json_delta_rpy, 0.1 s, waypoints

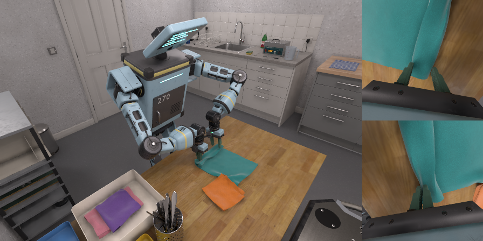R 336 -11 784, 7 0 -100, 100 1 7, 5. L 348 151 797, 17 1 -98, -98 -1 -17, 46. Base. Camera 917 -710 1651, -61 58 -54, 71 70 -4

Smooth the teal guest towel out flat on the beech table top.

{"right": {"position": {"x": 0.5, "y": 1.0, "z": 0.2}, "rotation": {"roll": -0.2, "pitch": 0.5, "yaw": 0.1}, "grip": 0.06}, "left": {"position": {"x": -7.1, "y": 1.5, "z": 10.0}, "rotation": {"roll": -0.1, "pitch": -0.4, "yaw": 0.0}}, "base": {"forward": 0.1, "left": 0.0, "turn_left": 0.0}}
